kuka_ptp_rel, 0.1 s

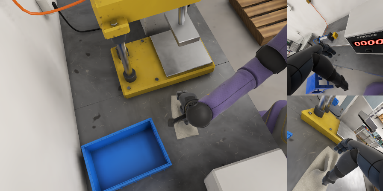R joints 9 13 24 83 -25 -112 113, 288 -532 74, 0 0 -100, -82 -57 0, 83, tips 16 -10 104, 26 90 107, 7 90 107. L joints 32 1 -65 110 -1 -109 65, 353 -42 226, -8 0 -100, -100 0 8, 83, tips 17 11 104, 26 -92 107, 7 -92 107. Torso joints 499. Camera 618 -421 868, -35 -30 -89, -48 87 -11

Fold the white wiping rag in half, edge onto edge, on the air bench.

R: PTP_REL {A1 1.06, A2 0.09, A3 1.02, A4 -3.16, A5 -0.03, A6 1.22, A7 1.70}
R: SET_thumb({thumb_x -0.1, thumb_y 2.9, thumb_z 1.0})
L: PTP_REL {A1 0.02, A2 -0.02, A3 0.01, A4 -0.06, A5 0.01, A6 0.02, A7 -0.01}
